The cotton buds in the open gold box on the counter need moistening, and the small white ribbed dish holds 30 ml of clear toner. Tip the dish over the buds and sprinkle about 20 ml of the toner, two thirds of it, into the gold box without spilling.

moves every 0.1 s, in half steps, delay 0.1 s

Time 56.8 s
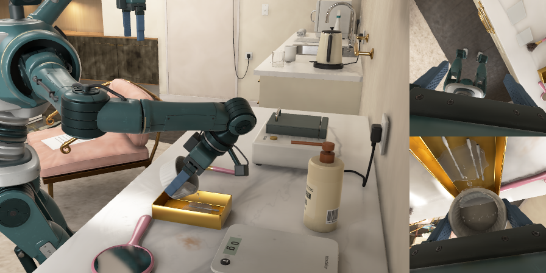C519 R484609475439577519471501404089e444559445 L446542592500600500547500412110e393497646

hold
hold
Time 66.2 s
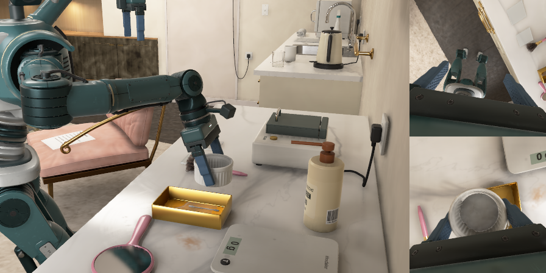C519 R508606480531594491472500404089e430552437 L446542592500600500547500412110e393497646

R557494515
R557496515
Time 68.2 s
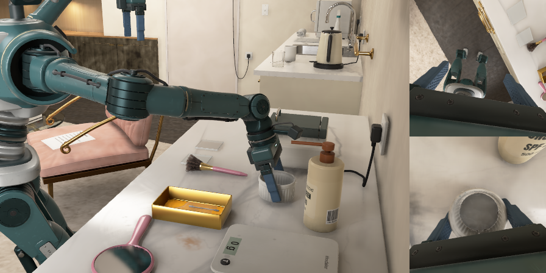C519 R545622491532594491472500404089e463555461 L446542592500600500547500412110e393497646

R498506500
R498502500
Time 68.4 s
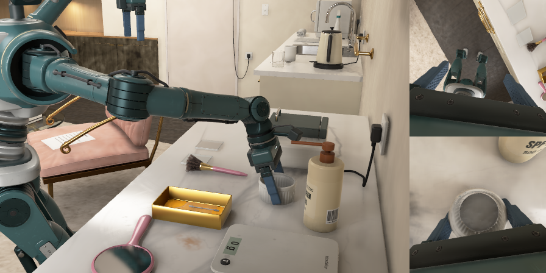C519 R546624490532594491472500404089e463556461 L446542592500600500547500412110e393497646

hold
hold
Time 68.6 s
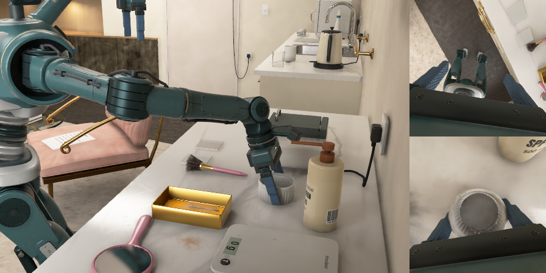C519 R545624490532594491472500404089e463556461 L446542592500600500547500412110e393497646

hold
hold
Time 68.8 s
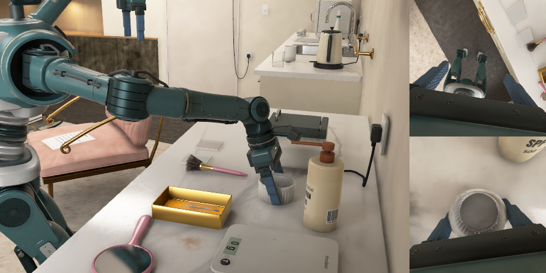C519 R545624490532594491472500404089e463556461 L446542592500600500547500412110e393497646

hold
hold
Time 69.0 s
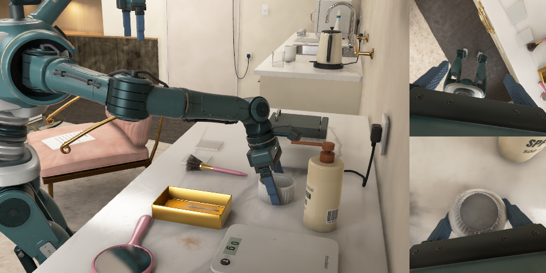C519 R545624490532594491472500404089e463556461 L446542592500600500547500412110e393497646

hold
hold
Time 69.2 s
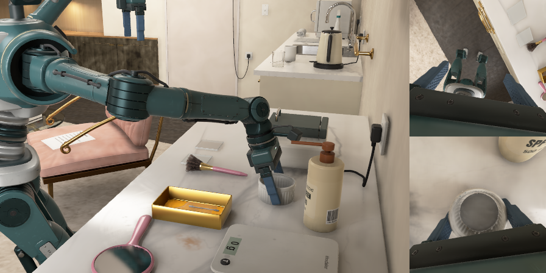C519 R545624490532594491472500404089e463556461 L446542592500600500547500412110e393497646

hold
hold
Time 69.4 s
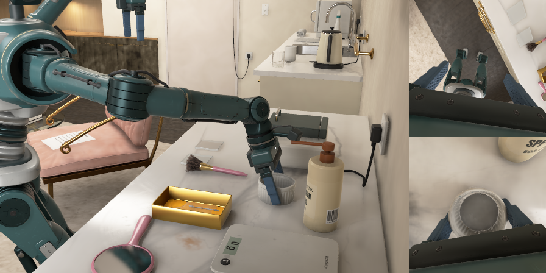C519 R545624490532594491472500404089e463556461 L446542592500600500547500412110e393497646

hold
hold
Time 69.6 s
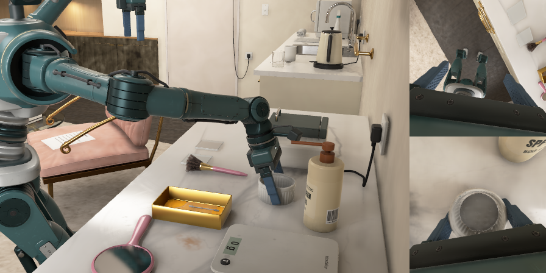C519 R545624490532594491472500404089e463556461 L446542592500600500547500412110e393497646

hold
hold
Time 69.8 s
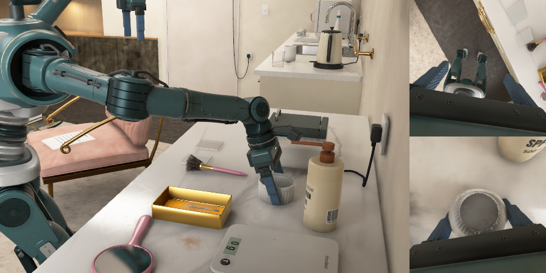C519 R545624490532594491472500404089e463556461 L446542592500600500547500412110e393497646

hold
hold
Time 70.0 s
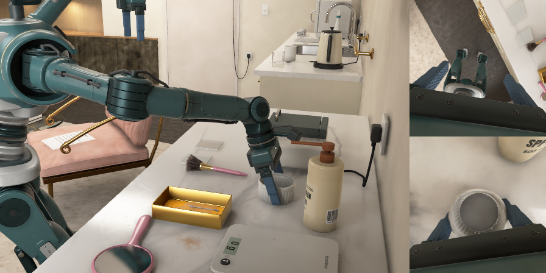C519 R545624490532594491472500404089e463556461 L446542592500600500547500412110e393497646

R500502500500500500521
hold
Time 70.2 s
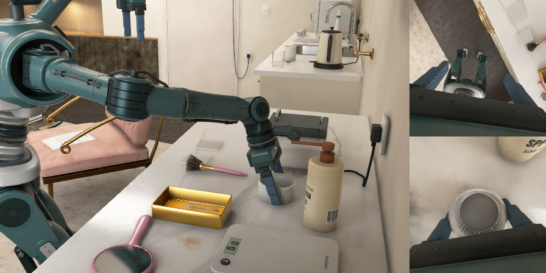C519 R545624490532594491472500404089e463556461 L446542592500600500547500412110e393497646

hold
hold
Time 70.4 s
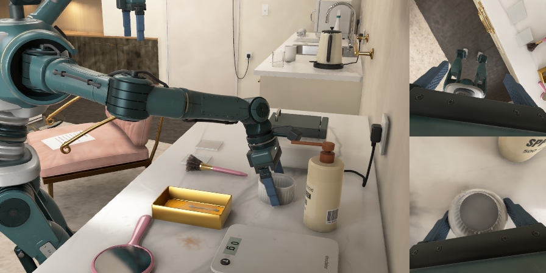C519 R545624490532594491472500404103e463556461 L446542592500600500547500412110e393497646

hold
hold
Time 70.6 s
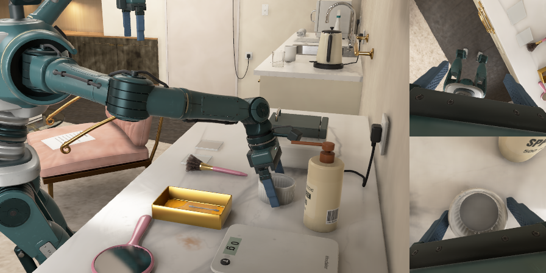C519 R545624490532594491472500404110e463556461 L446542592500600500547500412110e393497646

R500498500
R498492500
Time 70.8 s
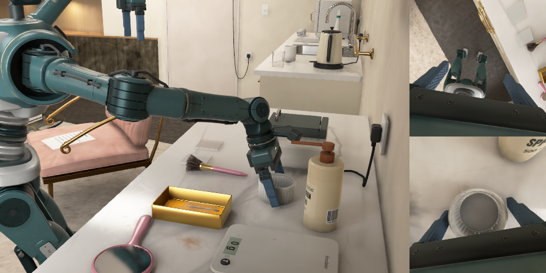C519 R545624490532594491472500404110e463556461 L446542592500600500547500412110e393497646

R494482502
R486468503
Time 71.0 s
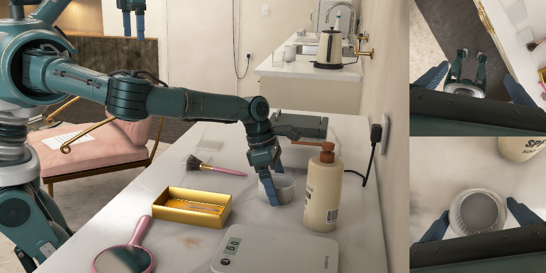C519 R545623490532594491472500404110e463556461 L446542592500600500547500412110e393497646

R480454505
R475442511
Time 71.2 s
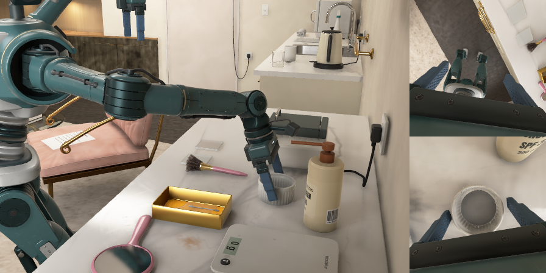C519 R543619491532594491472500404110e462555459 L446542592500600500547500412110e393497646

R471432514
R467426518
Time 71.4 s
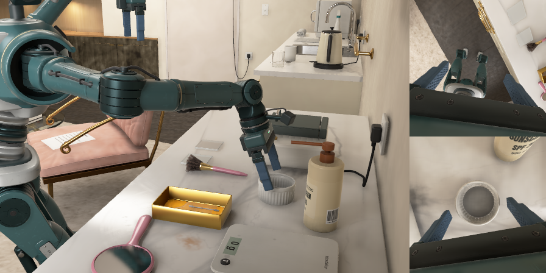C519 R540612492532594491472500404110e460553457 L446542592500600500547500412110e393497646

R461422518
R457422521
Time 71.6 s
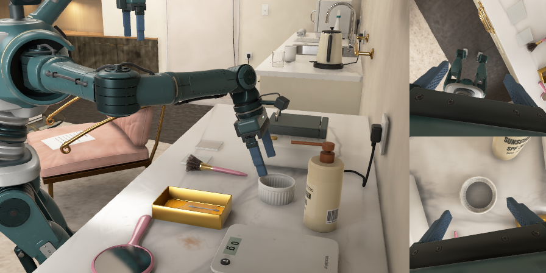C519 R537604494532594491472500404110e458552456 L446542592500600500547500412110e393497646

R455424523
R452428527
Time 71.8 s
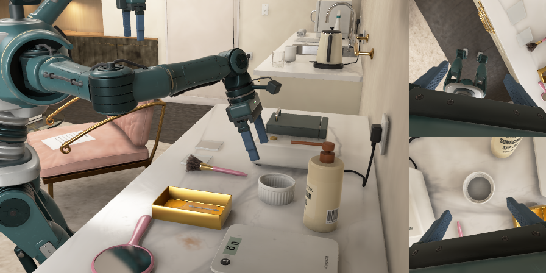C519 R532595496532594491472500404110e456550454 L446542592500600500547500412110e393497646

R448432529
R450438531
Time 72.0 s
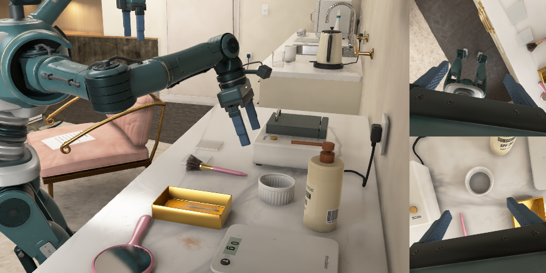C519 R526587499532594491472500404110e455549453 L446542592500600500547500412110e393497646

R454442533
R460454532
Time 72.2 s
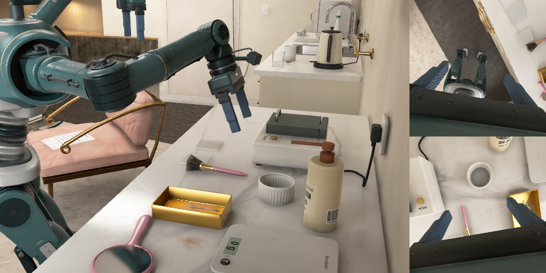C519 R521581503532594491472500404110e455548453 L446542592500600500547500412110e393497646

R468464524
R477476517
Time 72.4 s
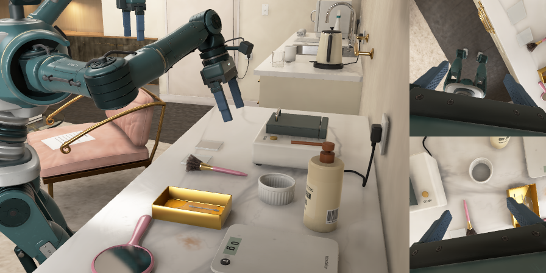C519 R517576506532594491472500404110e456547453 L446542592500600500547500412110e393497646

R485484509e502488504
hold
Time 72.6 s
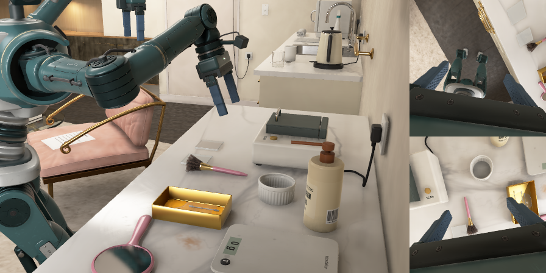C519 R515574507532594491472500404110e456546454 L446542592500600500547500412110e393497646

R498498502
hold
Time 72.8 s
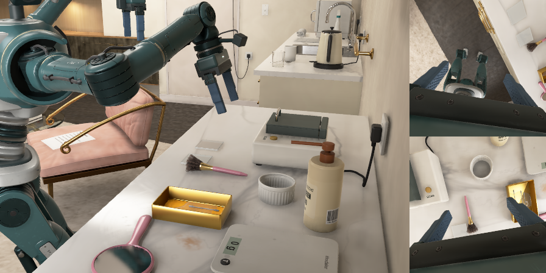C519 R514573508532594491472500404110e456545454 L446542592500600500547500412110e393497646

hold
hold
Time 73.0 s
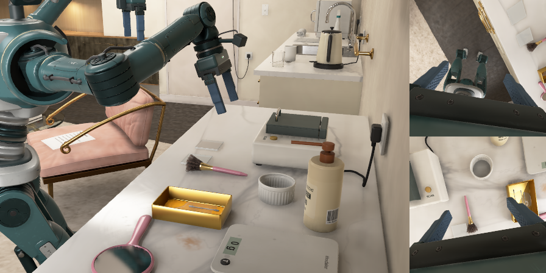C519 R514573508532594491472500404110e456545454 L446542592500600500547500412110e393497646

hold
hold
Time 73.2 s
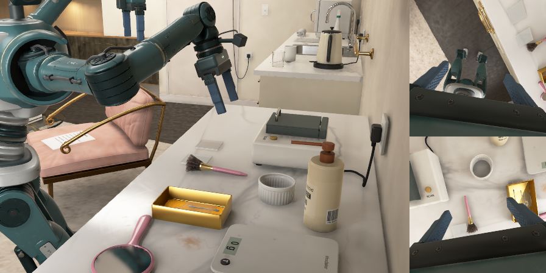C519 R514573508532594491472500404110e456545454 L446542592500600500547500412110e393497646

hold
hold
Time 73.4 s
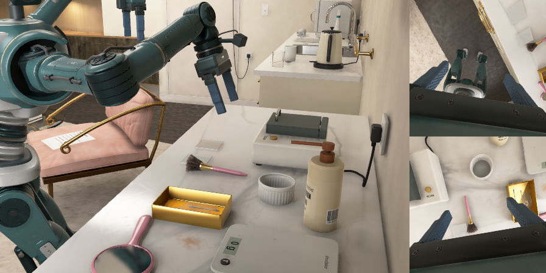C519 R514573508532594491472500404110e456545454 L446542592500600500547500412110e393497646

hold
hold
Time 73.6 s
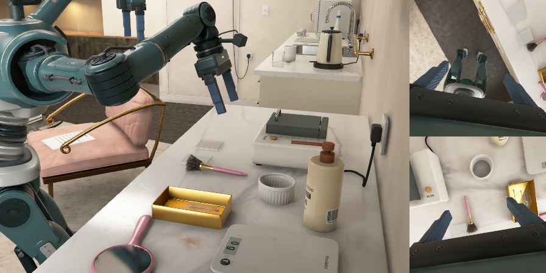C519 R514573508532594491472500404110e456545454 L446542592500600500547500412110e393497646

hold
hold
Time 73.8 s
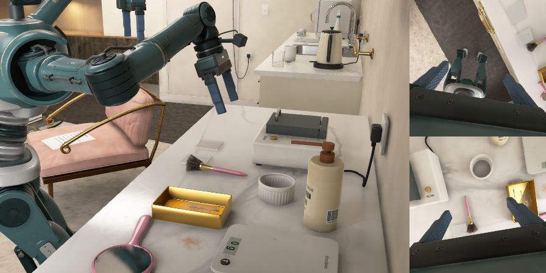C519 R514573508532594491472500404110e456545454 L446542592500600500547500412110e393497646

hold
hold
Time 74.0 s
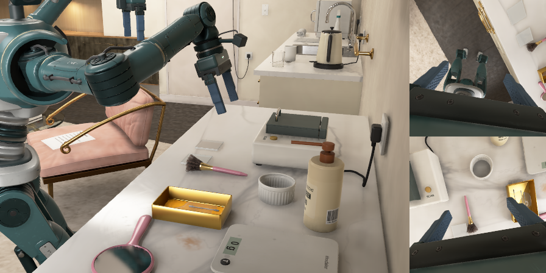C519 R514573508532594491472500404110e456545454 L446542592500600500547500412110e393497646

hold
hold
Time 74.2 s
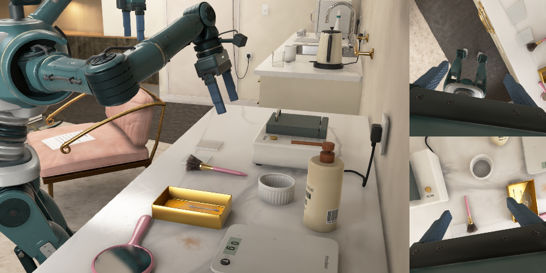C519 R514573508532594491472500404110e456545454 L446542592500600500547500412110e393497646

done
